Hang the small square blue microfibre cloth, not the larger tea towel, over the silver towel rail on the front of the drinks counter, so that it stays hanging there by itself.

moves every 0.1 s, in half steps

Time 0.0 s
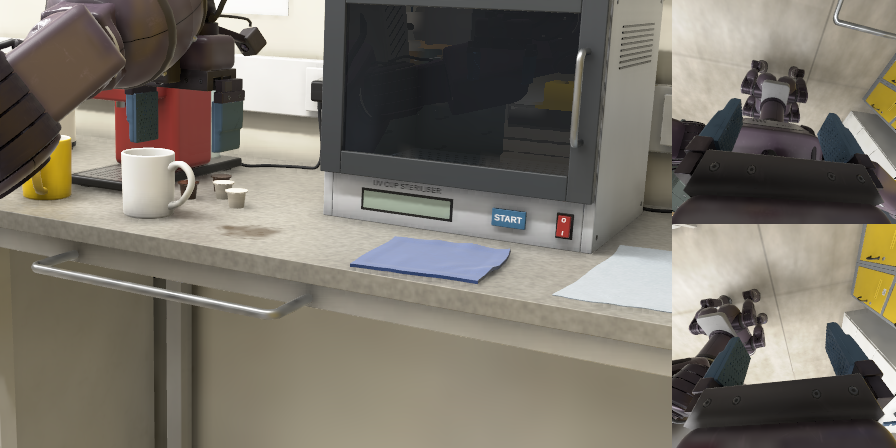C512 R463541524500600500589500455094e436527447 L357526597500600500589500453094e293500651

R500500500500500500496
R511502507500506500500
R526506517500516500491
R543510530500526500500
R553510539500532500494
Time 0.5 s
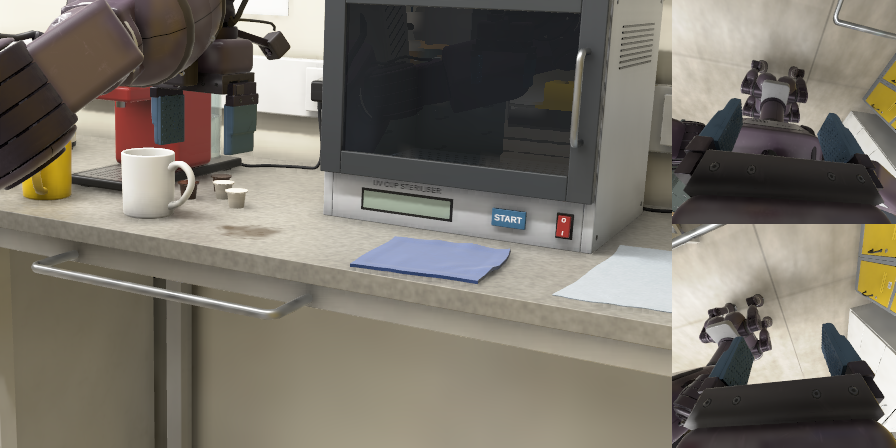C512 R469542528500600500583500444079e439525450 L357526597500600500589500453094e293500651

R559510542500536500500
R560512543499538498495e541490543
R562512542499538498500
R563512544502538499495
R562512542502538499500
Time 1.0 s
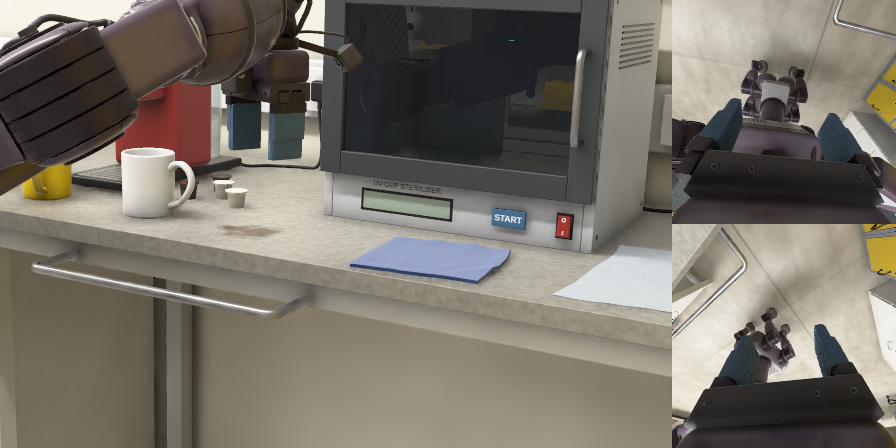C512 R483544538500600500562500422069e449522461 L358526597500600500589500453094e293500651

R560512543499538498494
R560514543499538498500
R563516544500538500495
R562516542502538499500
R562516542501538497496
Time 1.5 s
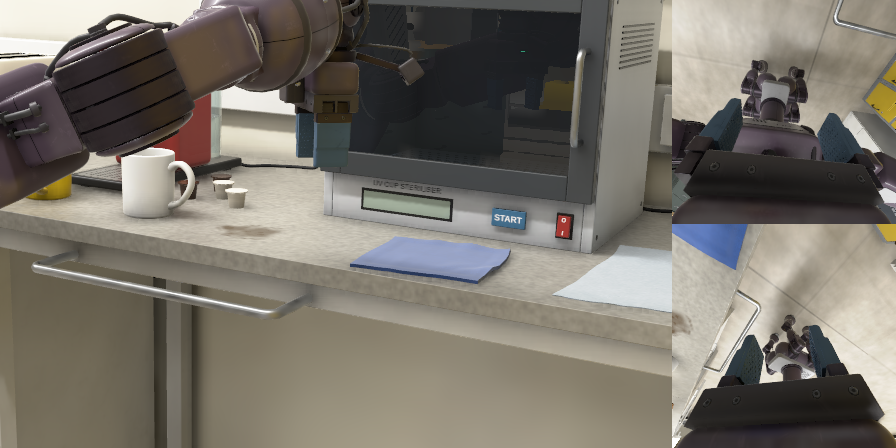C512 R499548549499600500533500406058e458522474 L357526597500600500589500453094e293500651

R562518542501538497500
R563520544499538498496
R561524545500538500500
R561528545502538499500
R562536542501538497500
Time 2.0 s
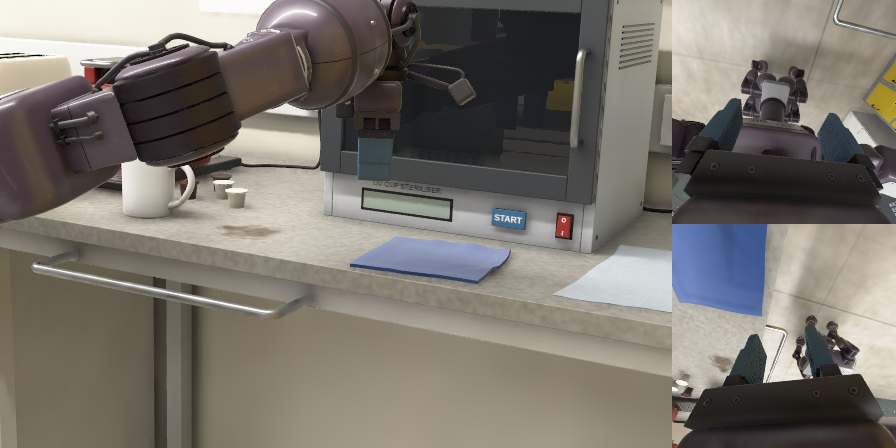C512 R516555561499600500497500400050e467527489 L357526597500600500588500453094e293500651

R562544542501538497500
R560552543499536498500
R557556541499534498500
R551554535501530497500
R543546530501526497500e513520546
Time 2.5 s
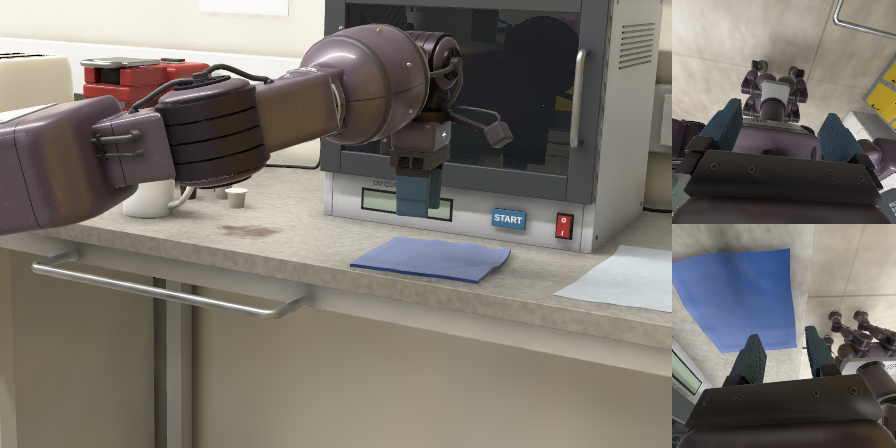C512 R530568571500600500467500406050e473535505 L358526597500600500588500453094e293500651

R528530520502518499500e508510533
R513512511
hold
hold
R497502499
R497516502
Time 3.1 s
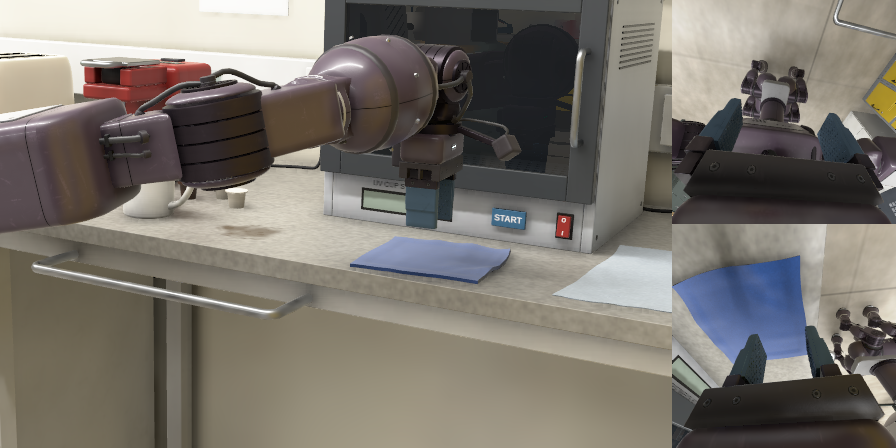C512 R532571573500600500462500408050e474536509 L357526597500600500589500453094e293500651

R494532506
R492544507
R494548506
R497546502
R498540501
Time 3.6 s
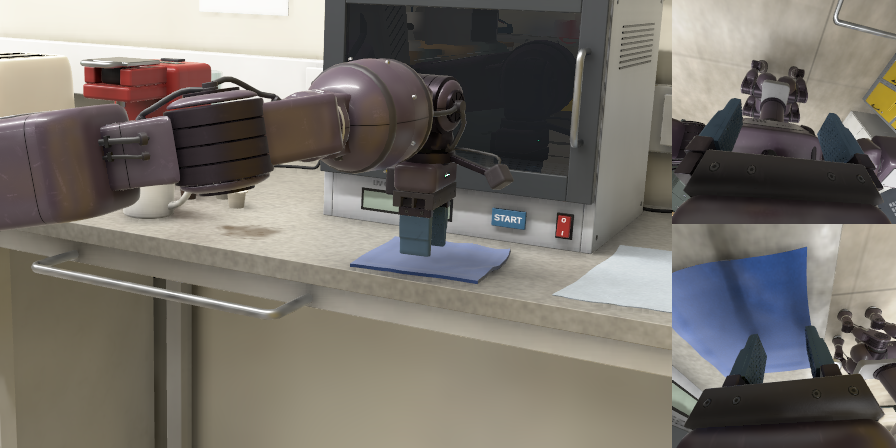C512 R531581575500600500462500408050e474538508 L357526597500600500588500453094e293500651

R500530500
R500522500
R500516500
R500510500500500500497
hold
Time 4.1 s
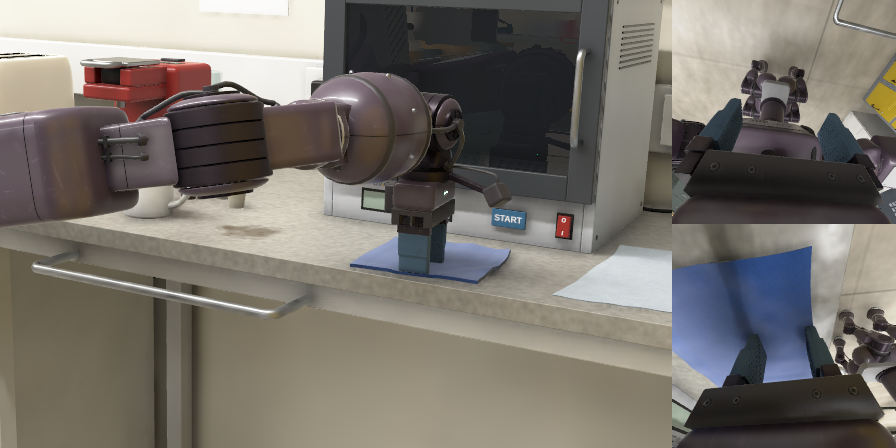C512 R531585575500600501462501408050e475539508 L357525596500600500588500453094e293500651

R500510500498500501490
R500510500498500501490
R500510500500500500490
R501512502500498500490
R501510502500498500490
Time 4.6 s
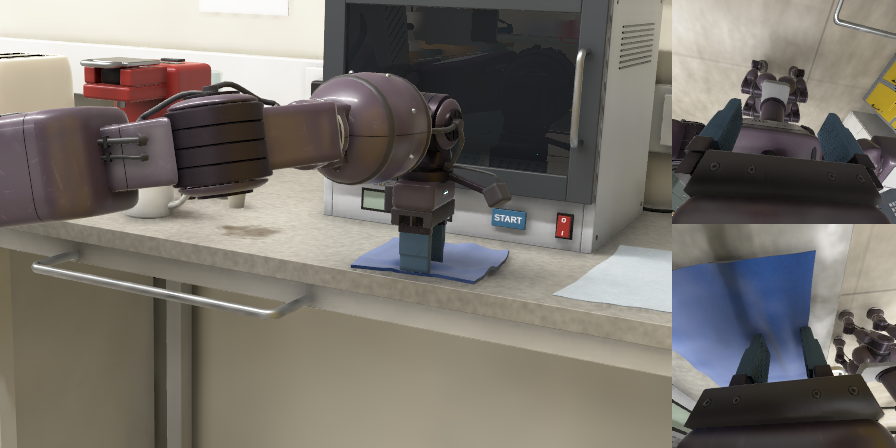C512 R531585575500600500462500408040e475539508 L357526597500600500589500453094e293500651

R501510502500500500490
hold
hold
R501512502498500501490
R501512502498500501490
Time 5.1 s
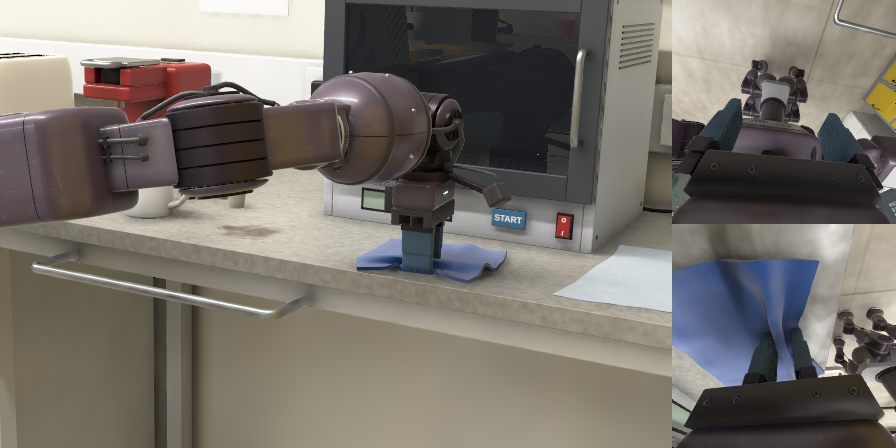C512 R531585575500600500462500408021e475539508 L357526596500600500589500453094e293500651

R501512502500500500495
hold
hold
hold
hold
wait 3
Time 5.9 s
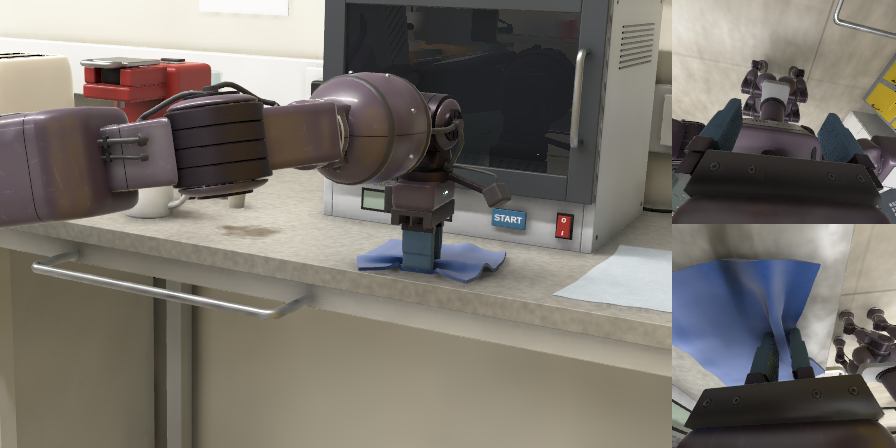C512 R531585575500600501462501408017e475539508 L357526596500600500588500453094e293500651

R500512500498500501492
R500510500498500501492
R500510500498500501495
R500510500500500500495
hold
